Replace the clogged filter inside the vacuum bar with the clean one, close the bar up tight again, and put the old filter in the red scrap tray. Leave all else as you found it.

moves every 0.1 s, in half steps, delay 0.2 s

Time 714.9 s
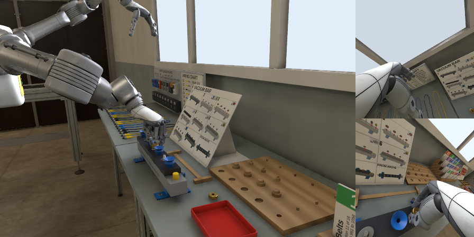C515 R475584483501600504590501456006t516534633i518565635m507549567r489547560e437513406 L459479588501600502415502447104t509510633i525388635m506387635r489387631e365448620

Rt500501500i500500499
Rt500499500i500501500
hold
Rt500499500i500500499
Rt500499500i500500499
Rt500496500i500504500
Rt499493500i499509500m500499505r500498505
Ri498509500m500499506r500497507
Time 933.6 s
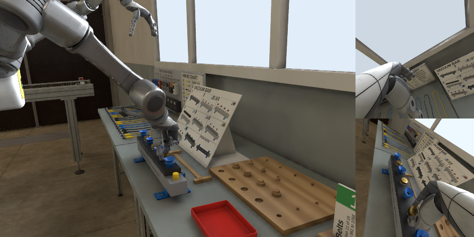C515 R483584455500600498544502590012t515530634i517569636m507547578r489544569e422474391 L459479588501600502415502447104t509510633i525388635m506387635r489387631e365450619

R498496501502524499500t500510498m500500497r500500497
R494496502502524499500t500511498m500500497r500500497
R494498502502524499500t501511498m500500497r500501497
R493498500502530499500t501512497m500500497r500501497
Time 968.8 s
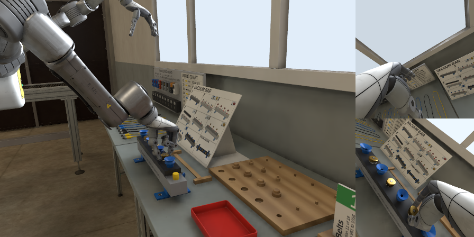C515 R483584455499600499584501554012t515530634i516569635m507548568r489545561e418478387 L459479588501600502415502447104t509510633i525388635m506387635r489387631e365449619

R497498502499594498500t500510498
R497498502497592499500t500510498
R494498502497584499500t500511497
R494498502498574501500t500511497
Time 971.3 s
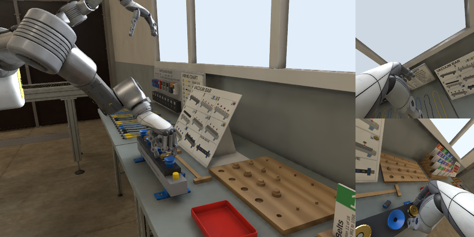C515 R483584455499600500587501450022t514524634i516578636m507547576r489545567e428494393 L459479588501600502415502447104t509510633i525388635m506387635r489387631e365449619

R497498499502436499500
R497498499502422499500m500500502
R497498499502414499500m500500502
R496498501502408499500m500500502
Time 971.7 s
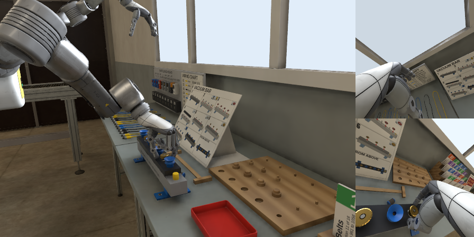C515 R483584455499600499599501485022t514524634i517577635m507547578r489544571e423486389 L459479588501600502415502447104t509510633i525388635m506387635r489387631e365449619

R496496501501406502500
R496496498501414502500
R497496499503428501500
R497498499503438501500
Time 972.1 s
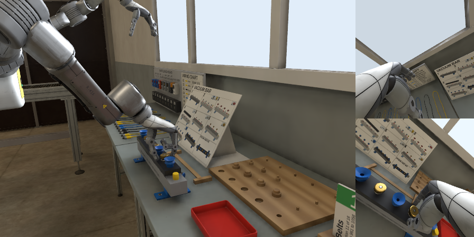C515 R483584455499600498588502547022t514524634i517577635m507547580r489544571e418479387 L459479588501600502415502447104t509510633i525388635m506387635r489387631e365449619

R498496501503454501500
R498496501502468499500
R497498499499476498500
R497498499499476498500e518484519
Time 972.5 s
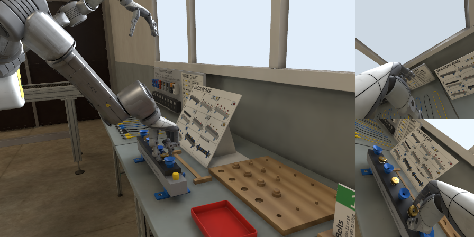C515 R483584455499600499564501577021t514524634i516577635m507547580r489544571e419476388 L459479588501600502415502447104t509510633i525388635m506387635r489387631e365449619

R496498498500476500500
R496496501498474501500
R491498504497470502500
R493496507498470501500
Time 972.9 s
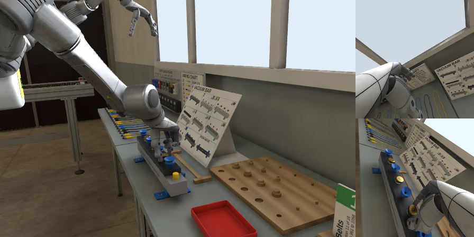C515 R484584454501600500550500587021t514524634i516577635m507547580r489544571e422473391 L459479588501600502415502447104t509510633i525388635m506387635r489387631e365449619

hold
R497498502500492500500
R497498502
hold
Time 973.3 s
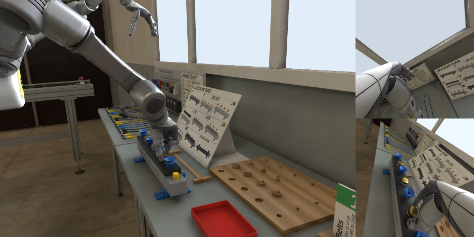C515 R483584455501600499536500593021t514524634i516577635m507547580r489544571e423474392 L459479588501600502415502447104t509510633i525388635m506387635r489387631e365449619

Rt500502500i500497500
Rt501504500i500495500
Ri500495500
Rt501504500i500495500
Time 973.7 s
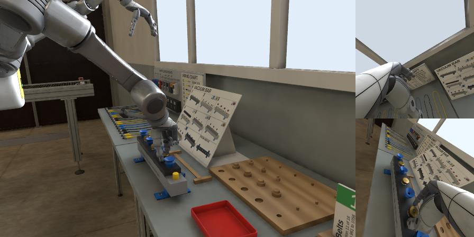C515 R483584455501600499535500594020t514525634i516575635m507547580r489544571e424474392 L459479588501600502415502447104t509510633i525388635m506387635r489387631e365449619

Ri500495500
Rt500498500i500495500
Rt500501500i500498499
Rt500506499i501494498m500500498r500500499
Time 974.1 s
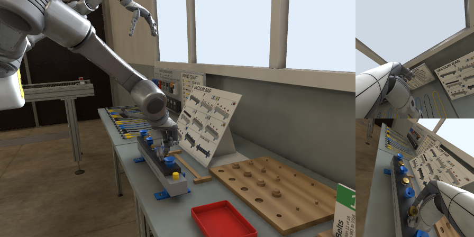C515 R483584455501600499535500594015t515527634i516570636m507547580r489544571e424474392 L459479588501600502415502447104t509510633i525388635m506387635r489387631e365449619

Rt501511498i502490497m500500496r500500497
Rt501511498i502489497
R497496499500506500500t500511498i501488497m500500497r500500497
R498498497498520501500t501510498m500500497r500500497
R499498498498530501500t500510498m500500497r500500497
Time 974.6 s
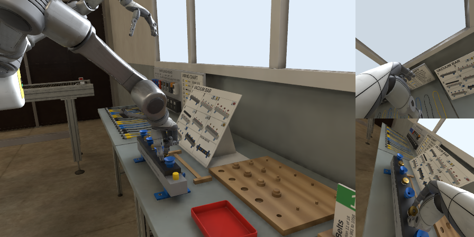C515 R483584455500600499536500593012t515530634i517569635m507547576r489544568e423474392 L459479588501600502415502447104t509510633i525388635m506387635r489387631e365449619

R497496499499530498500t500509498m500500497r500500497
R500496500501526497500t500509498m500500497r500501497
R497498502503522498500t500509498m500500497r500501497
R494498502502522499500t500510497m500500497r500501497
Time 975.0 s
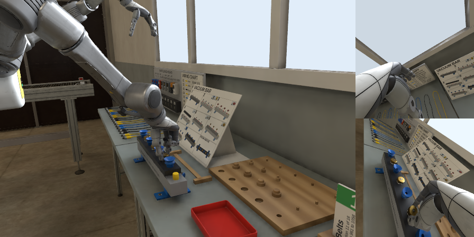C515 R484584455500600498553502584012t515530634i516568635m507547572r489544564e421474390 L459479588501600502415502447104t509510633i525388635m506387635r489387631e365449619

R494498502502524499500t501511497m500500497
R493498500502530499500t501510497m500501497r500501498
R493498500502544499500t501510498
R496498501502556499500t500510498i502489497r500501499
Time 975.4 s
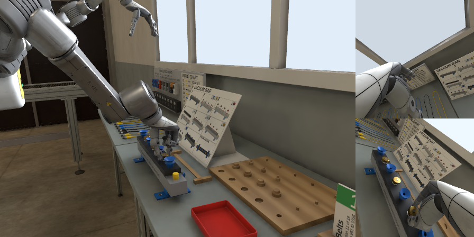C515 R483584455500600498567501574012t515530634i516568635m507548569r489545561e419477388 L460479588501600502415502447104t509510633i525388635m506387635r489387631e365449619

R496498501502568499500t500509498
R496498501502582499500t500509498
R496498501500592500500t500509498
R496498501500594500500t500509497
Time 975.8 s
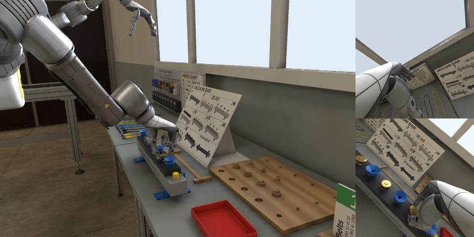C515 R483584455500600500594500535012t515530634i517569636m507548568r489546560e419479387 L459479588501600502415502447104t509510633i525388635m506387635r489387631e365449619

R495498503498590501500t500509497
R495498503497580499500t500509497
R495496503497568499500t500509498
R497496502497552499500t500509498
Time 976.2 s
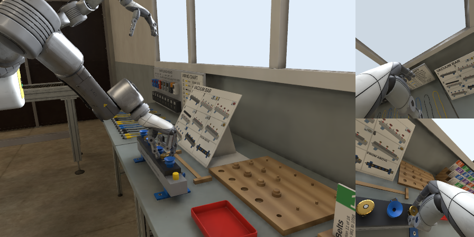C515 R484584455499600501597501474012t515530633i517569636m507548568r489546560e425488390 L459479588501600502415502447104t509510633i525388635m506387635r489387631e365449619

R497498502498534501500t500509498
R496498501498516501500t500509498
R494498502498506501500t500509498
Rt500509498
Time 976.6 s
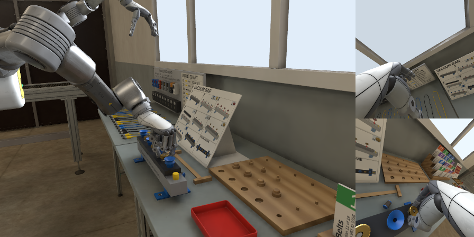C515 R484584455499600500586501450012t515530634i517568636m507548568r489546560e429493393 L459479588501600502415502447104t509510633i525388635m506387635r489387631e365449619

Rt500509498
R497498499500500500500t500509498
Rt500509498
Rt500509498
Rt500509498
Rt500506499i501492498
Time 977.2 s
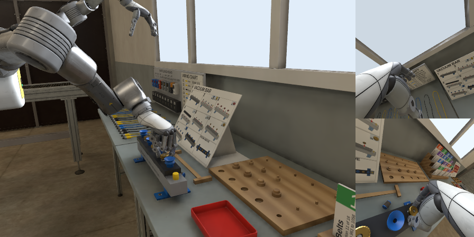C515 R484584455499600500586501449012t515530634i517568636m507548568r489546560e429494393 L459479588501600502415502447104t509510633i525388635m506387635r489387631e365449619

Rt500501500i500498500
Rt500499500i500501500
hold
Rt500499500i500501500
Rt500499500
Rt499497500i500504500
Rt499495500i500507499m500499505r500499504
R497496502i500506499m500499506r500497507
Rt500499500m500500506r500498508
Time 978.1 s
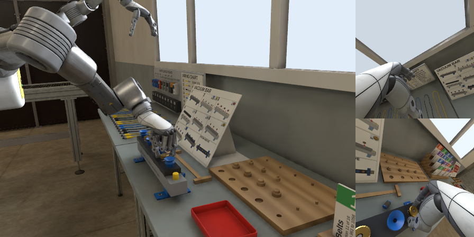C515 R484584455499600500586501449019t515526634i517574636m507548569r489546561e429494393 L459479588501600502415502447104t509510633i525388635m506387635r489387631e365449619

R498496501500496500500m500500507r500499506
R497498499500484500500m500500506r500500504
R494498499500468500500m500499505
R494498499500448500500i499499500m500500502r500500502
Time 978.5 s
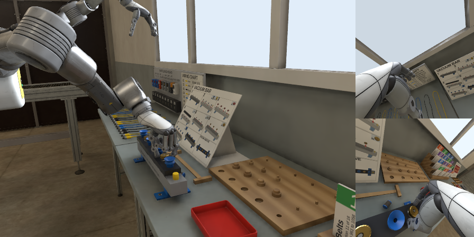C515 R484584455499600500588501453022t514525634i517577635m507547578r489544570e428493393 L459479588501600502415502447104t509510633i525388635m506387635r489387631e365449619

R496498501502434499500r500500501
R497498499502420499500
R498496501502412499500
R497496499502406499500
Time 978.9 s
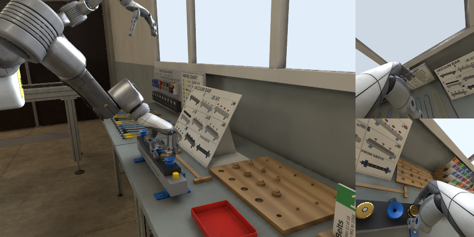C515 R483585455499600499600501495021t514525634i516577635m507547580r489544571e422486388 L459479588501600502415502447104t509510633i525388635m506387635r489387631e365449619

R496496498502408499500
R496498498503418501500
R497496499503432501500
R500496500503442501500
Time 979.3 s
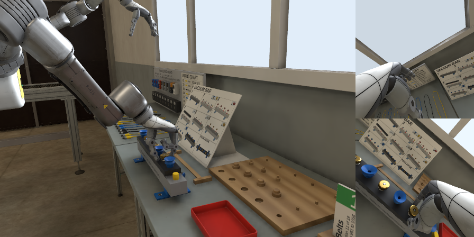C515 R483585455500600498584501555021t514525634i516577635m507547580r489544571e418479386 L459479588501600502415502447104t509510633i525388635m506387635r489387631e365449619

R500496500502456499500
R500496500502468499500
R497498499500476500500
R496496501497476499500
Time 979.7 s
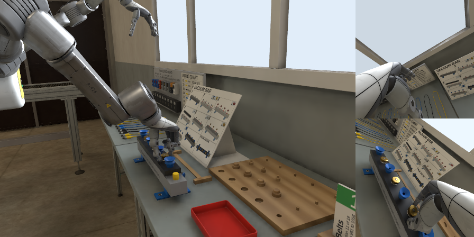C515 R484584454500600500561500579021t514525634i516576635m507547580r489544571e419476388 L459479588501600502415502447104t509510633i525388635m506387635r489387631e365449619

R493498500497476499500
R493498500498472501500
R494498502498468501500
R493496507499472503500
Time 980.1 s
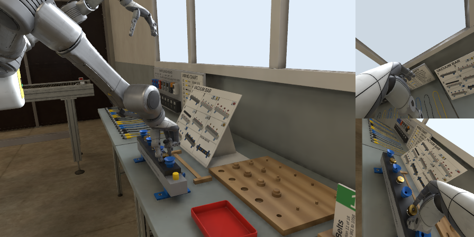C515 R483584454501600499547500588021t514525634i516576635m507547580r489544571e422474391 L459479588501600502415502447104t509510633i525388635m506387635r489387631e365449619

hold
R497498502498496501500
hold
hold
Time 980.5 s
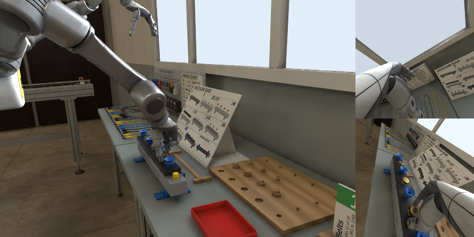C515 R483584455500600499535501594021t514525634i516576635m507547580r489544571e423475392 L459479588501600502415502447104t509510633i525388635m506387635r489387631e365449619

Ri500501500
Rt500503500i500497500
Rt501504500i501496500
hold
Rt500503500i500496500
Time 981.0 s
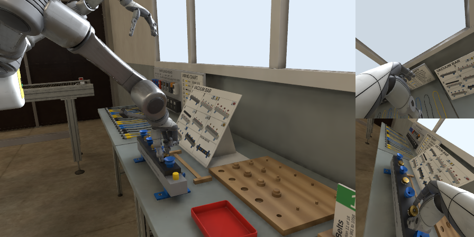C515 R483584455500600499535501594018t515527634i516574635m507547580r489544571e423475392 L459479588501600502415502447104t509510633i525388635m506387635r489387631e365449619

Rt501503500i500497500
Ri500497500
Rt500500501i500501500
Rt500509498i501490498m500500499r500500499
Rt502520494i503480494m500500496r500500497
Rt503527490i505473490
Rt502526490m500500497r500500497
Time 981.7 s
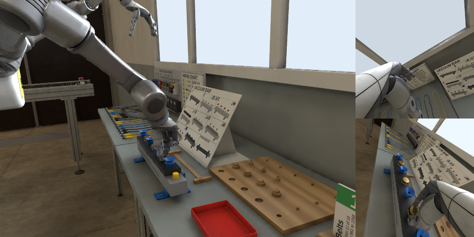C515 R483584455500600499535501594011t515531634i516570635m507547578r489544570e423475392 L459479588501600502415502447104t509510633i525388635m506387635r489387631e365449619

Rt502527490i503473489m500500497r500500497
R494496502500506500500t503526490i501473489m500500497r500500497
R496496501500514500500t503526491m500500497r500500497
R497498499500522500500t503526491m500500497r500501497
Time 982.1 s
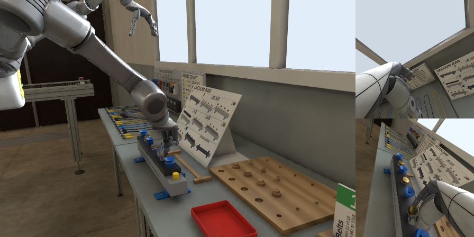C515 R483584455500600499537501593010t516532634i516569635m507547574r489544566e423474392 L459479588501600502415502447104t509510633i525388635m506387635r489387631e365449619

R497498499500526500500t503526491m500500497r500501497
R497496499499526498500t503526490m500500497r500501497
R497496502501524497500t503526490m500501497
R495496503502524499500t503526490r500501498
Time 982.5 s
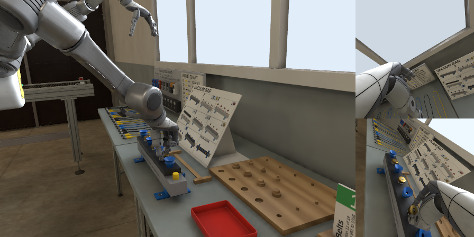C515 R483584455499600499551502586010t516532634i518569635m507547570r489545562e421474390 L459479588501600502415502447104t509510633i525388635m506387635r489387631e365449619

R494498502502524499500t503527490i503474490
R494498502502524499500t504527490r500502499
R494496502502524499500t503527490
R495496503502526499500t504526490
